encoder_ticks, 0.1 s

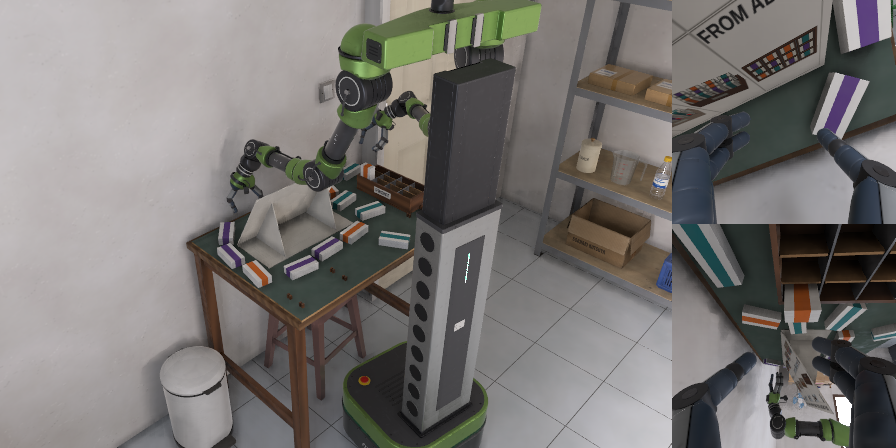R joints 19 23 67 56 -71 153, 633 -234 1006, -7 66 -75, -98 -20 -8, 59, tips 0 -39 145, 12 38 146, -12 38 146. L joints 9 21 68 -32 -71 -116, 609 357 924, -2 -6 -100, 38 92 -6, 72, tips 0 45 146, 12 -44 147, -12 -45 147. Torso joints 792. Base. Camera -1218 1221 2168, 68 -48 -55, -57 -82 0
2267,2312,2813,2688,1246,3789,59,0,-39,145,12,38,146,-12,38,146,2156,2287,2819,1680,1246,729,72,0,45,146,12,-44,147,-12,-45,147,792,0,0,2048

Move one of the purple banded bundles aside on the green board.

2265,2318,2848,2694,1256,3776,60,0,-38,145,12,38,146,-12,38,146,2245,2324,2735,1732,1387,603,67,0,42,146,12,-42,147,-12,-42,147,792,0,0,2048
